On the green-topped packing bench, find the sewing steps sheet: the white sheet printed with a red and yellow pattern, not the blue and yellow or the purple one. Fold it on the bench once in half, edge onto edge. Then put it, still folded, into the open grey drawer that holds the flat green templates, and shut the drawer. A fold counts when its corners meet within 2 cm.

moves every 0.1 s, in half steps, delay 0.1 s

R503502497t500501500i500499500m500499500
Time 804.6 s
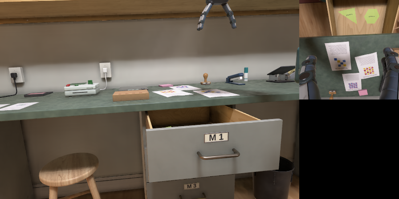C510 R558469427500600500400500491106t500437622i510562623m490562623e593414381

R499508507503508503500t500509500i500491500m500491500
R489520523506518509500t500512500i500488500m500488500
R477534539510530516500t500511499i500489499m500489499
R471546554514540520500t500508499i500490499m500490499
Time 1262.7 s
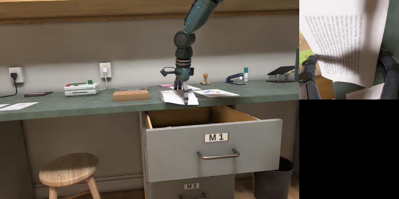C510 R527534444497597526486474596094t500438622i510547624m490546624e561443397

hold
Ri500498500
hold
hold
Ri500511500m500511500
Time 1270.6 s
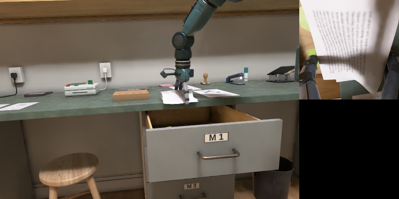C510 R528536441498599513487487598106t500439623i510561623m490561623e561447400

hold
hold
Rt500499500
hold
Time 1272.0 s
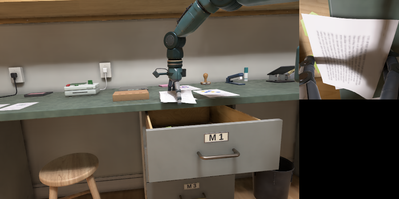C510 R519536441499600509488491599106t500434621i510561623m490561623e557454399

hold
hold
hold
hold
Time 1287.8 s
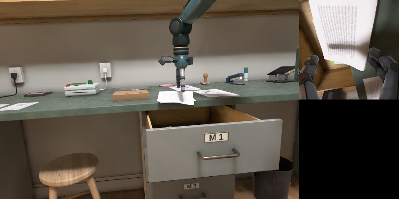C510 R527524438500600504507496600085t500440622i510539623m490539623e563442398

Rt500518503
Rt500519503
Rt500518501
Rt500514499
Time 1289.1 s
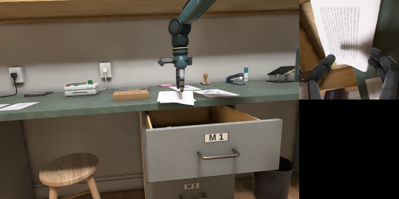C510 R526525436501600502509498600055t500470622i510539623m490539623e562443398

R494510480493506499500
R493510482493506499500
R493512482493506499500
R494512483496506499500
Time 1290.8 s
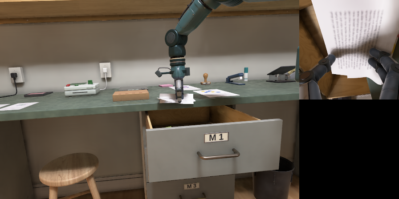C510 R523534431503600495516504599056t500470622i510540623m490539623e558450398

R510504510497496500500
R511504517497494500500
R513504518499490499500
R514504520500488500500
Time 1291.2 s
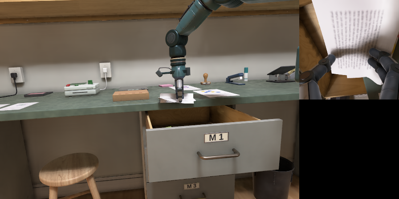C510 R525534433503600495512504599055t500470622i510539623m490538623e559452400

R513504521499490501500
R514504523497490500500
R515504521499488499500
R515504521500488500500
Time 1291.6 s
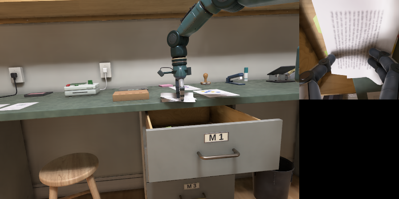C510 R527534438503600495505504600055t500470622i510539623m490538623e560454402

R514504523499490501500
R514504523497490500500
R513504521499490499500
R511504517499492499500
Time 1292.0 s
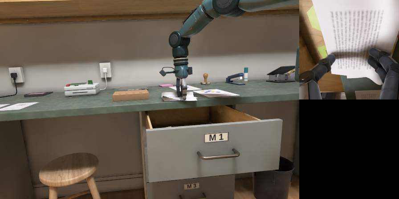C510 R529534443503600496497505600055t500470622i510539623m490538623e562457405

R510504510499494501500
R510504504
R506504500
R504504499499500499500
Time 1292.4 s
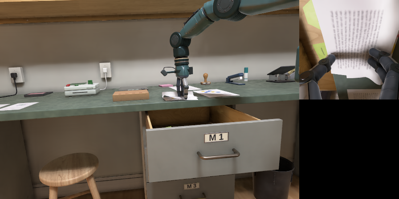C510 R530534446503600496492504600055t500470622i510539623m490538623e563459406

hold
hold
Rt500492500
Rt500483500
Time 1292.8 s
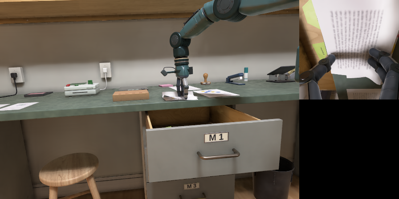C510 R530534446504600496492504600056t500468623i510539623m490538623e563460406

Rt500490502
Rt500494502
Rt500495502
Rt500493501
Rt500492500
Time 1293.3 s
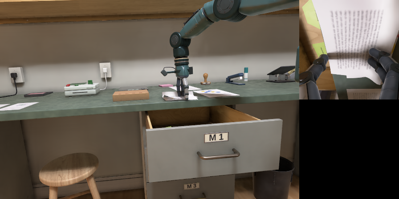C510 R530534446504600496492504600069t500456625i510539623m490538623e563460406

Rt500491499
Rt500491499
Rt500492499
Rt500492498
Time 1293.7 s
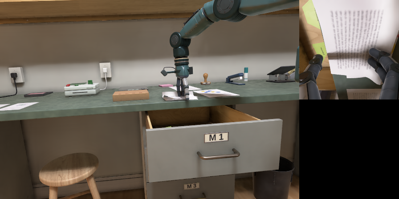C510 R530534446504600496492504600079t500445624i510539623m490538623e563460406

Rt500492498
Rt500493497i500493500m500492500
Ri500484500m500485500
R504504496t500498499
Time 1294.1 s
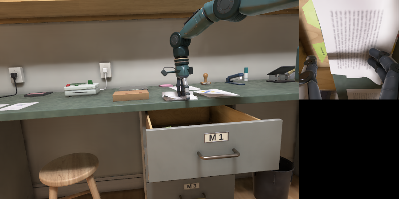C510 R530534447504600496492504600088t500436622i510538623m490538623e563460406

hold
Ri500494500
hold
hold
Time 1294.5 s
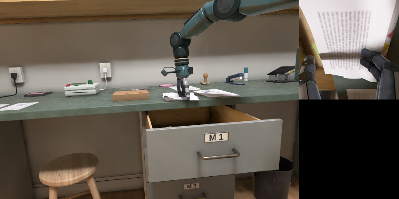C510 R530534446504600496492504600077t500433621i510525623m490524623e563460406

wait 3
R503504492
R503504486
R504504484
R503504489
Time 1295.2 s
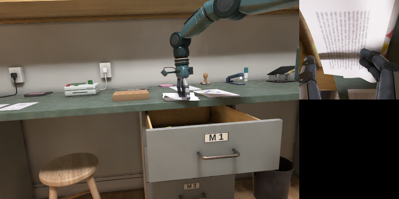C510 R530534445504600496492504600077t500433621i510525623m490524623e563459406

R503504492
hold
hold
hold
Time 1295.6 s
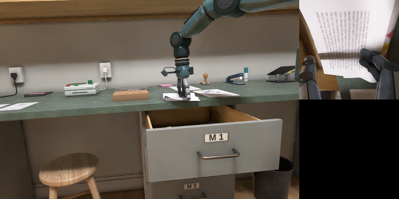C510 R530534444504600496492504600075t500435622i510525623m490524623e563457406

Rt500503501
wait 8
R504506496501500499500
R504506496506500500500
R503506494507500501500
R503508494510498501500
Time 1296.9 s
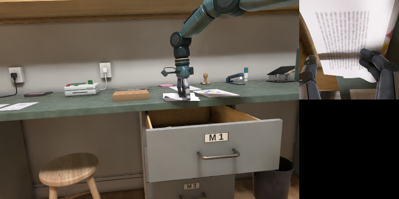C510 R530535444504600498492502600073t500436622i510524623m490523623e563455405

R503508494511498500500
R503508494511500500500
R503506494508500500500
R503506494506500500500
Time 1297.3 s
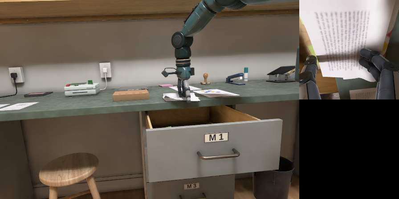C510 R531535444503600507491493599073t500436622i510524623m490523623e562451403

hold
hold
hold
R503504500490500499500
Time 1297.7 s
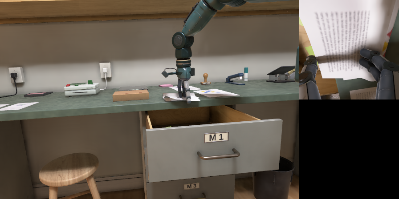C510 R531535444503599510492490599073t500436622i510524623m490523623e562449402

R503502500482500499500
R503502500483500500500
R503502497487500499500
hold
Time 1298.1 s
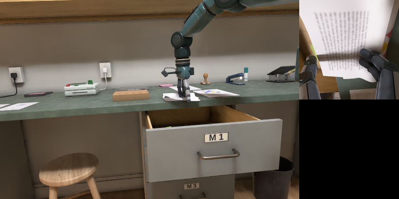C510 R530535444503600500492500600073t500436622i510524622m490523623e563455405

hold
hold
Rt500502500
hold
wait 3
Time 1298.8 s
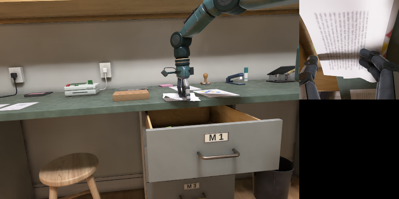C510 R530535444504600499492501600071t500439622i510524622m490523623e563455405

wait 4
R503506497503500500500
R504506496506500500500
R504508496510500501500
R504508496513500501500
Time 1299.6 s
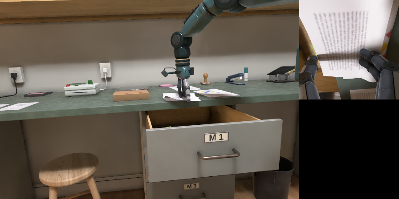C510 R530535444503600503492498600070t500438622i510523622m490523623e563453404

R503508494511498500500
R501508496508498500500
R503506497
hold
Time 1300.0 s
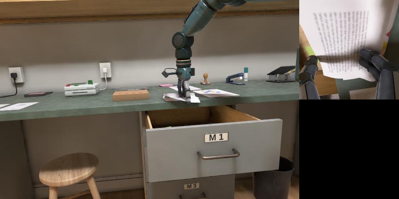C510 R531535444502599511491489599070t500438622i510523622m490522623e562449402

R503506497500500500500
hold
hold
Rt500507500
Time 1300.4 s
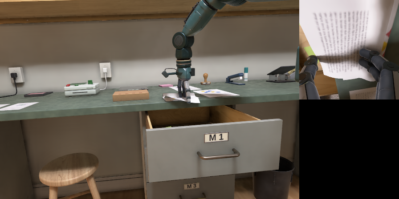C510 R531536444502599511491489599070t500438622i510523622m490522623e562449402

Rt500509500
hold
hold
hold
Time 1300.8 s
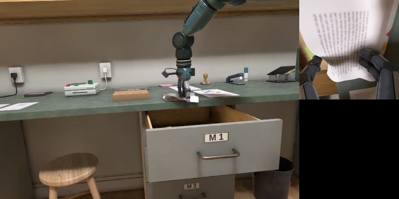C510 R531536444502599511491489599061t500447622i510523622m490522623e562449402

hold
hold
hold
hold
Rt500509500
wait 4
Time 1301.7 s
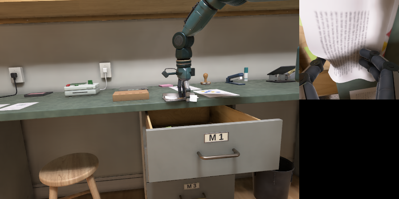C510 R531536444502599511491489599054t500454622i510523622m490523623e562449402

hold
hold
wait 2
R503504497494500500500
R501502499490502499500
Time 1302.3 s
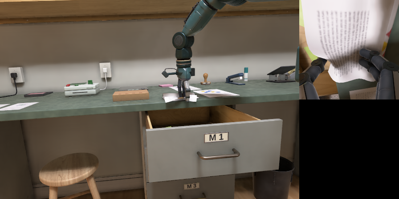C510 R531536444502599511491489599053t500456622i510523622m490523623e562449402

R503502500484500499500
R503500500482500499500
R503502497484500499500
R503502497487500499500
